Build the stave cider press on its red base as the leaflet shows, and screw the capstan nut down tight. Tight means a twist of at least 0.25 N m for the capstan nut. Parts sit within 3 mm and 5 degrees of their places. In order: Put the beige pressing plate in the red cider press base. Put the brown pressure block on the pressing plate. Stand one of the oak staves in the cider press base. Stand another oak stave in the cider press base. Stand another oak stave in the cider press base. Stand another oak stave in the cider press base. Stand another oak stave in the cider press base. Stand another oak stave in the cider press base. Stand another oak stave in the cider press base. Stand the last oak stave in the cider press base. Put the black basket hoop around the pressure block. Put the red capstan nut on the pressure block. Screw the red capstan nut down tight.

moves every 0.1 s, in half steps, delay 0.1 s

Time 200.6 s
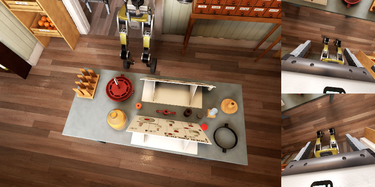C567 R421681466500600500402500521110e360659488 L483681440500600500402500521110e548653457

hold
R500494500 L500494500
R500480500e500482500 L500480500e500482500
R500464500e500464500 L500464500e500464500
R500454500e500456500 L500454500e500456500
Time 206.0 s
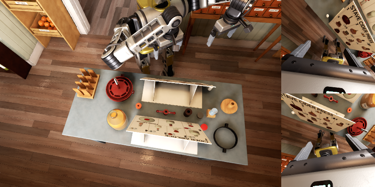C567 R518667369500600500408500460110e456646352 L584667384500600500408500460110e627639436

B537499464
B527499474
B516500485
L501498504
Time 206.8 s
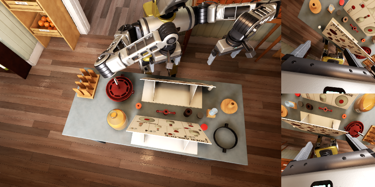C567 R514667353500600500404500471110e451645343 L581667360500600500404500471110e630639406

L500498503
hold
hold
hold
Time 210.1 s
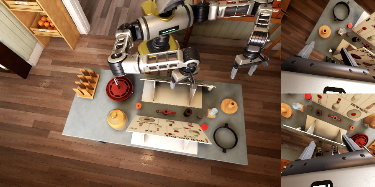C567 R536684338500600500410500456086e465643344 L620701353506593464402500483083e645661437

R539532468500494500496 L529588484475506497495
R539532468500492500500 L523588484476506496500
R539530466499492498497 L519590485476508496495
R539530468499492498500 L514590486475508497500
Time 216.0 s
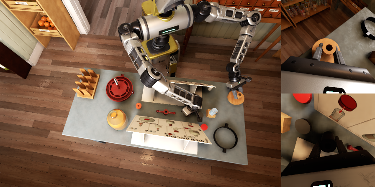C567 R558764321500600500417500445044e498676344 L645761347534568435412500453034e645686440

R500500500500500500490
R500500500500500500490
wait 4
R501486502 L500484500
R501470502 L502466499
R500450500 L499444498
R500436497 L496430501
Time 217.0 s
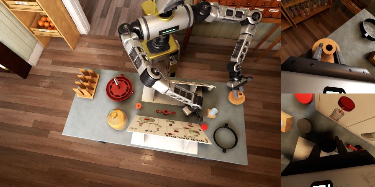C567 R558761322500600500417500445044e497674344 L645758346534568435412500453034e646685442

R500422497 L494418502
R500414500 L493412501e505466525
R501412502 L490410500
R499414498 L488410502
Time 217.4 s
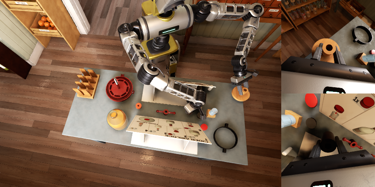C567 R558744321500600500417500445044e494664343 L644741347534568435412500453034e647679447

R499416498 L488412502
R500416500e490452510 L487410500
R501416502e493452513 L489410499
R501414502 L487412497
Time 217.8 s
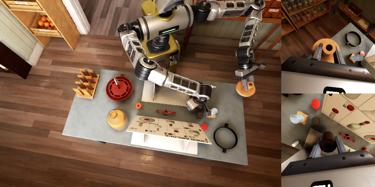C567 R558726321500600500417500445044e492653344 L641721347534568435412500453034e647674450

R502414499 L485412497
R500412497 L483414498
R497412500 L475418495
R490416503 L462426492
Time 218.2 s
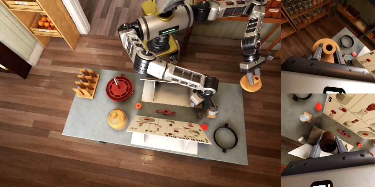C567 R558706321500600500417500445044e491645347 L638702347534568435412500453034e647671449

R471428508 L440442489500504500500e497472458
R452440513 L422458486499508498500
R431458517e427460502 L412474484499508498500
R418476520e414466502 L410490481500508500500
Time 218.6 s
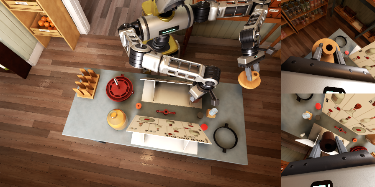C567 R552690323500600500417500445044e485637349 L626689345532568434410500456034e646666440

R415490522e409476502 L411494482500508500500
R416496524e413486504 L411494485500510500500
R422498525e418492507 L415494484500508500500
R428498522e426496511 L422494483500508500500
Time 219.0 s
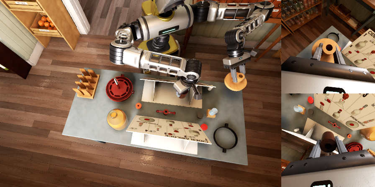C567 R534687328500600500417500445044e465631350 L606687341528568432408500462034e643662426

R439500516e436498510 L433494485500506500500
R450500515 L447496489500504500500
R465500511 L462498492498504501500
R477500506 L476498496
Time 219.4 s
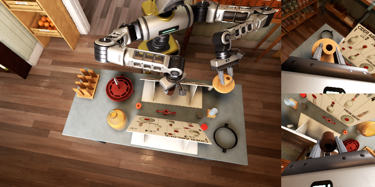C567 R520686332500600500417500445044e451631352 L591686338526568431406501466034e638658414

R488500502 L489498499
hold
R500500500
hold
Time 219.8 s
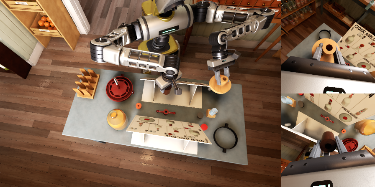C567 R517686333500600500417500445044e448631353 L587686338524568431406500467034e636658411

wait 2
B500500498
B500500490
B499500479
R497500500 B499500468
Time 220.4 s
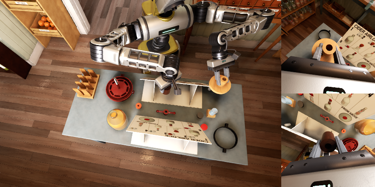C567 R516687333500600500416500446044e447631354 L586686337523568430405500468034e636658410

L497498500 B498500459
B498500450
B498500441
L497500500500502500500 B497500434
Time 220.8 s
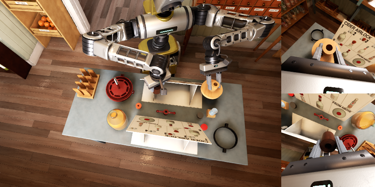C567 R503687334500600500410500456044e437631363 L573686330515568428402500479034e631658396

R497500500 L497500500 B497500429
B497500425
B497501423
B496501422
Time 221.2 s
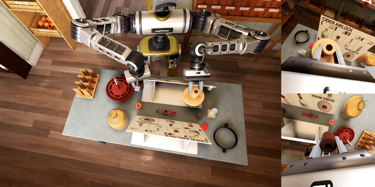C567 R479687341500600500403500477044e421631383 L547686321499568427400500502034e619658373

B497500423
B497500426
B497500430
B497500435
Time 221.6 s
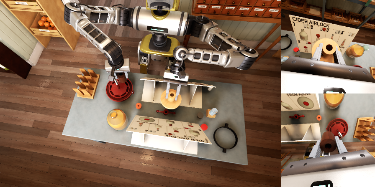C567 R457687353500600500400500500044e410631408 L518686319482568429403500525034e600658353

B498500441
B498500449
R502500499 B498500459
L503498500 B499500469
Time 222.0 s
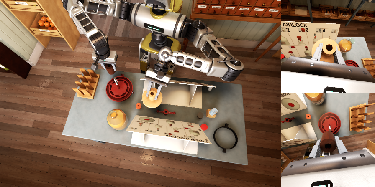C567 R442687367500600500402500518044e406631429 L496686321469568434409500542034e582658340

B499500479
L502500499 B499500490
R502498499 L502500499
L503500500500498500500
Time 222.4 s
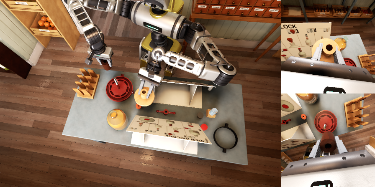C567 R437687372500600500403500525044e405631437 L487685323464568436413500548034e575658336

R502500499
hold
hold
hold
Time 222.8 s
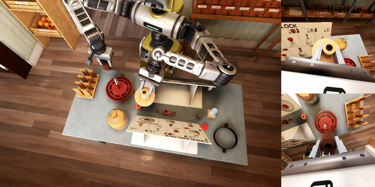C567 R437687372500600500403500525044e406631437 L488686323465568436412500547034e575658336

hold
Le504484505
Le507462512
Le508452516
Le505448519
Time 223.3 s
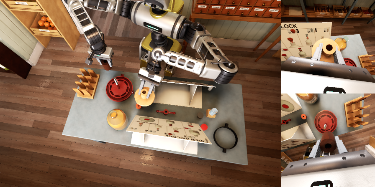C567 R437687372500600500403500525044e406631437 L488686323465568435412500548034e576654337

Le506448521
Le503448523
Le502448524
Le499448527
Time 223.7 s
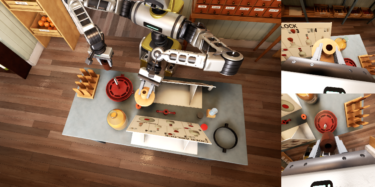C567 R437687372500600500403500525044e406631437 L488686323465568435412500547034e577643342

Le497448531
Le494450531
hold
hold
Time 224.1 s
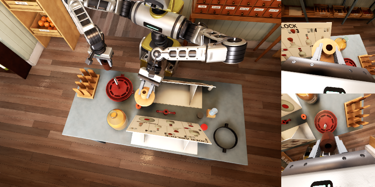C567 R437687372500600500403500525044e406631437 L488686323465568436412500548034e577631348

hold
hold
hold
R490500500 L490500510
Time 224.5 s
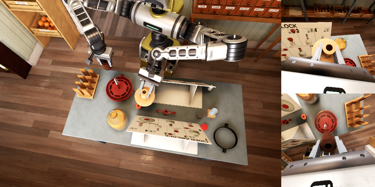C567 R437687372500600500403500525044e405631437 L488686323465568436412500548034e576631348

R478502502500502500500 L478500520e471484503
R466506502 L464502529e454480504
R457506504500504500500 L455502537e444480504
R451506503500504500500 L448504547e433480506
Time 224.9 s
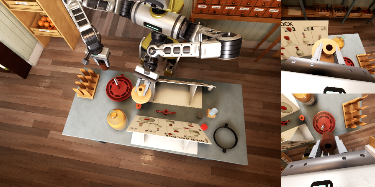C567 R432687372500600500403500526044e404632438 L482686328465568435412500547034e571628349

R448508503500504500500 L445506553500502500500e427482508
R444508504500504500500 L443504554e425484512
R444508504498506501500 L445504553e426486516
R447510504 L442504552e425490519
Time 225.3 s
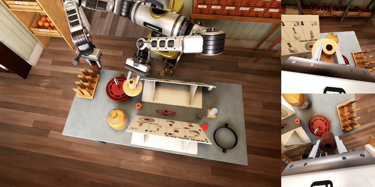C567 R420689373501600500404500529044e401635442 L470687340465568436412500548034e555624351

R446510503501504502500 L441506551e425494522
R444510504500506500500 L441506551e426496524
R444512504500506500500 L441504551500502500500e429500527
R447518504500506500500 L442506552e433504529
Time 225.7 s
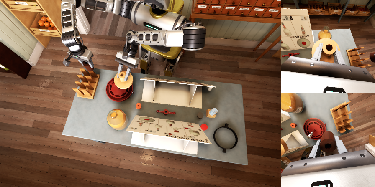C567 R408691374500600500406500533044e398638445 L458688351465568436412500548034e538622356

R451524503 L443512551e434508530
R459532500498504501500 L445526547e433514529
R468542502500506500500 L450540540e435522524
R478548502500506500500 L461554529e445526518
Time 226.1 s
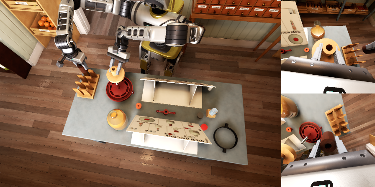C567 R398698375500600500407500536044e396642447 L445693362465568436413500548034e523624363

R486548501 L474562519501502502500
R493542501500504500500 L484554513
R496532501 L491544508
R498522501 L494532505
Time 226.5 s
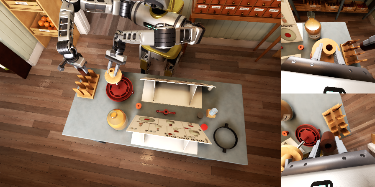C567 R395708375500600500408500540044e394646447 L440705366464568436413499549034e512631366

R498514501 L495520504
R498508501 L497508503
hold
hold
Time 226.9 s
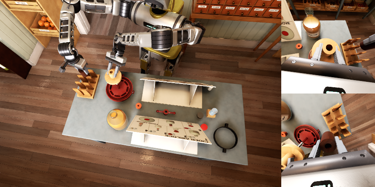C567 R395710376500600500408500540044e393648447 L439709366464568437413499549034e510634366

hold
L501502502
L503506500499500498500
L503508500
L503508500
L503510500
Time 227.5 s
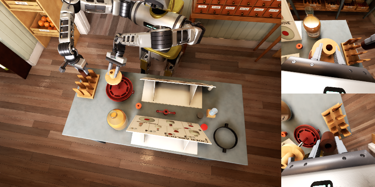C567 R395710376500600500408500540044e393648447 L439710366464568436413500549034e509634366

L500510500
L500510500
L500508500
L501508502
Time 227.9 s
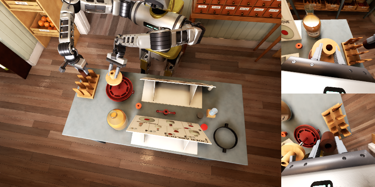C567 R395710376500600500408500540044e393648447 L439712366464568436413500549034e508635366

L500510500
L500510500e498514491
L500510500e499520486
L502508499e498516488
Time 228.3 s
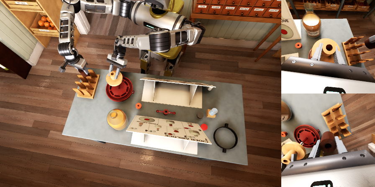C567 R395710376500600500408500540044e393648447 L439714366464568436413500549034e508637365

L500508500
L501506502
hold
hold
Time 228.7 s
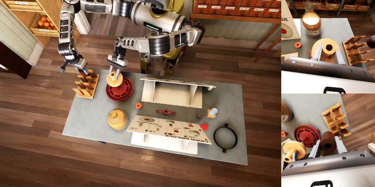C567 R395710376500600500408500540044e393648447 L440716366464568436413500549034e507640364

L500500500
hold
L500502500
L498506501
L498510501
L500512500e497516493
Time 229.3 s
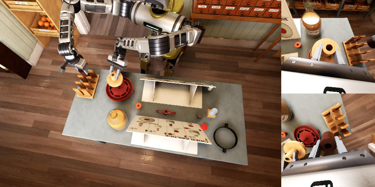C567 R395710376500600500408500540044e393648447 L440717366464568436413500549034e507640364

L501512502
L500510500
L500510500
L500510500e498514494
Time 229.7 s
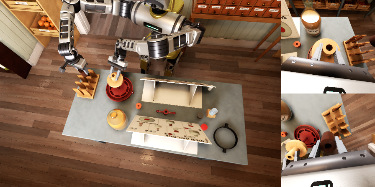C567 R395710376500600500408500540044e393648447 L440720366464568436413500549034e506643363

L502510499e498516491
L502512499e498514494
L500512500e497512497
L500510500e497512497
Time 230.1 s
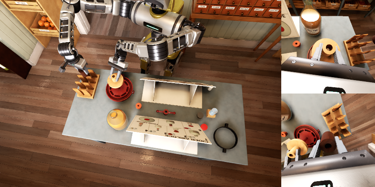C567 R395710376500600500408500540044e393648447 L440722366464568436413500549034e505646362

L500510500e498514494
L500510500
L500510500
L500510500
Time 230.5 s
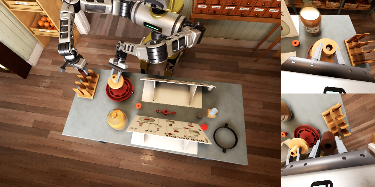C567 R395710376500600500408500540044e393648447 L440724366464568436413500549034e505649361

L501510502e497512497
L501510502e499516493
L501510502e499516493
L500512500
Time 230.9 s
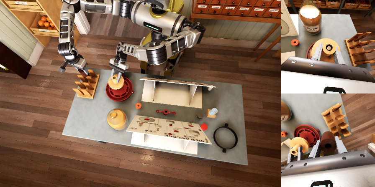C567 R395710376500600500408500540044e393648447 L440727366464568436413500549034e504651360

L500512500
L501510502
L501510502e499514496
L500512500e499516496
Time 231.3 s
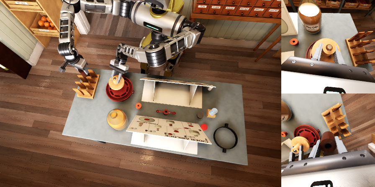C567 R395710376500600500408500540044e393648447 L440729366464568436413500549034e504653359

L500510497e501516494
L500510500
L501510502
L500512503
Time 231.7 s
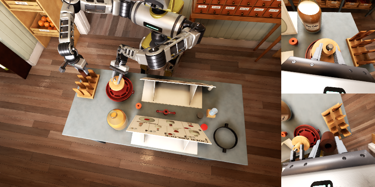C567 R395710376500600500408500540044e393648447 L440732366464568436413500549034e504657358

L498512501e501516494
L500510500
L500510500
L500510500
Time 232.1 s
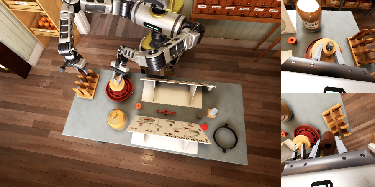C567 R395710376500600500408500540044e393648447 L440734366464568436413500549034e503660358

L500510500e499514498
L500510500e502520493
L500510500
L500510500
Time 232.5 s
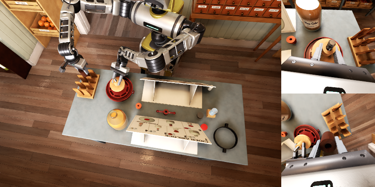C567 R395710376500600500408500540044e393648447 L440737366464568436413500549034e503663357

L498512501
L498510501
L500510500e502516496
L500510500e500520497
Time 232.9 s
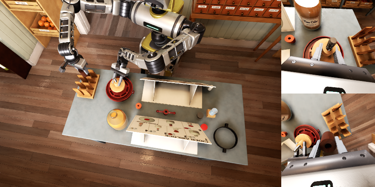C567 R395710376500600500408500540044e393648447 L439739366464568436413500549034e503665358

L500512500e502518496
L500510500
L501510502
L501510502
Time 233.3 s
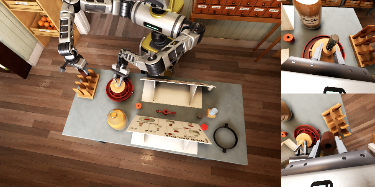C567 R395710376500600500408500540044e393648447 L439742366464568436413500549034e503669357

L501512502
L500512500e502520496
L500510500
L502510499
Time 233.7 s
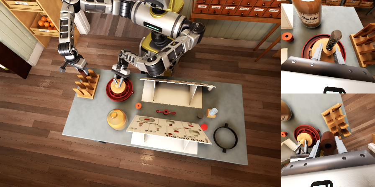C567 R395710376500600500408500540044e393648447 L440744367464568436413500549034e503671357

L502510499
L500510500
L500510500e502520499
L501508502e505526496
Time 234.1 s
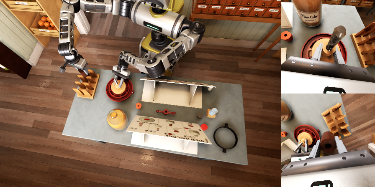C567 R395710376500600500408500540044e393647447 L440747366464568436413500549034e503673357

L501506502e506522495
L500504500e506516495
L500506500e506514495
L500506500
